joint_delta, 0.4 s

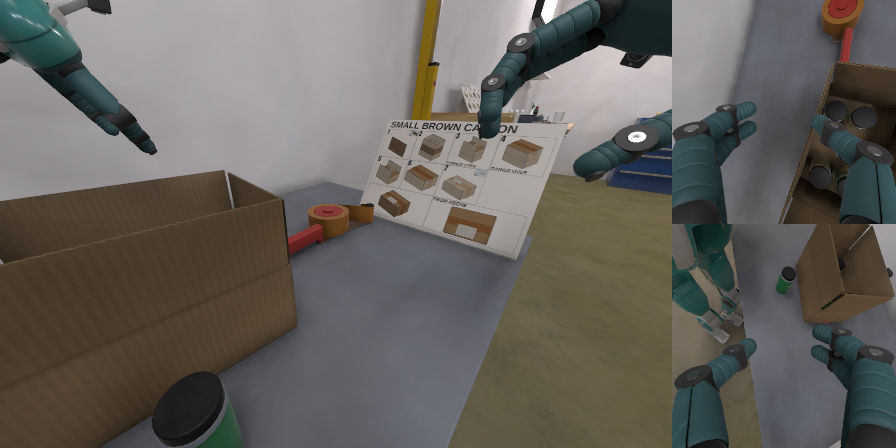R joints 91 82 -81 110 140 -62 -10, 389 -156 1056, -15 66 -74, 76 56 34, 58, tips 0 -38 145, 12 37 147, -12 37 146. L joints 89 83 -75 117 -109 61 -67, 535 276 1047, 59 -5 -81, -52 -79 -33, 58, tips 0 38 145, 12 -37 146, -12 -37 147. Torso joints 484. Base. Head 0 26. Camera 200 0 1072, 90 0 -44, 0 -100 0

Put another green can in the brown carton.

R500500500500500500500501t500500500i500501500m500500500 L456512519484448501747501t500499500i500500500m500501500 B500500500
